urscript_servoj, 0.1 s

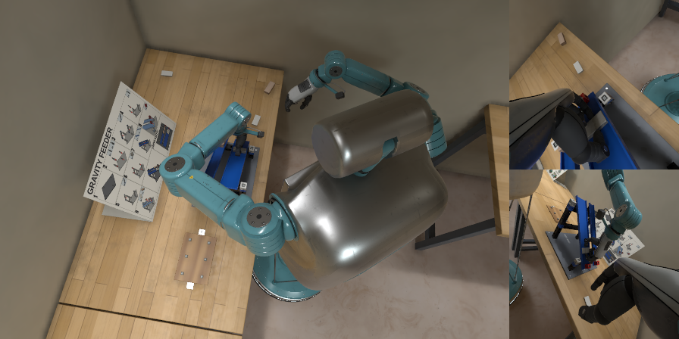R joints 40 43 -41 113 73 -74 -26, 411 -139 210, 0 0 -100, 25 97 0, 21, tips 15 22 125, 15 73 125, 6 43 74. L joints 69 25 -91 93 64 -78 30, 397 104 110, -43 38 -82, -63 52 57, 16, tips 17 -25 106, 17 -68 108, 6 -44 70. Torso joints 374. Base. Camera -54 364 1282, 29 -22 -93, -50 -86 5
servoj([0.7006, 0.7442, -0.7232, 1.9785, 1.2778, -1.2988, -0.4604]) # right
rq_move(198) # right
set_thumb([0.015, 0.022, 0.125]) # right
set_index([0.015, 0.073, 0.125]) # right
set_middle([0.006, 0.043, 0.074]) # right
servoj([1.2068, 0.4365, -1.5883, 1.6155, 1.1223, -1.3684, 0.5278]) # left
rq_move(213) # left
set_thumb([0.017, -0.025, 0.106]) # left
set_index([0.017, -0.068, 0.108]) # left
set_middle([0.006, -0.044, 0.070]) # left
set_torso([0.374])
set_base([0.000, 0.000, 0.0000])

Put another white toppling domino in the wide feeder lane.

rq_move(197) # right
set_thumb([0.016, 0.022, 0.125]) # right
rq_move(209) # left
set_thumb([0.017, -0.024, 0.106]) # left
set_index([0.017, -0.070, 0.107]) # left
set_middle([0.006, -0.044, 0.073]) # left
set_base([0.000, 0.000, 0.0002])
